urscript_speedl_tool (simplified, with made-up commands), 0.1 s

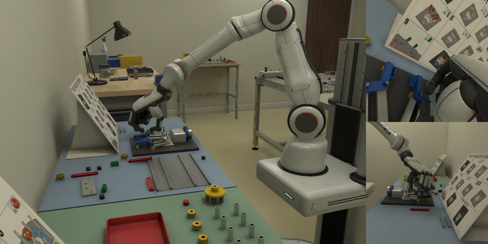R -158 404 1263, 2 98 19, -99 -1 15, 8, tips 25 45 155, 25 88 157, 9 62 102, -14 59 89, -31 56 81. Base. Camera 1264, -1 28 96, 100 2 0

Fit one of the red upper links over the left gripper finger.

speedl(in_tool([-0.052, 0.019, -0.120, 0.07, 0.09, 0.38]), a=5)
rq_move(240)
set_thumb([0.000, 0.000, 0.000])
set_index([0.000, 0.000, 0.000])
set_middle([0.000, 0.000, 0.000])
set_ring([0.000, 0.000, 0.000])
set_little([0.000, 0.000, 0.000])
set_base([0.000, 0.000, 0.00])
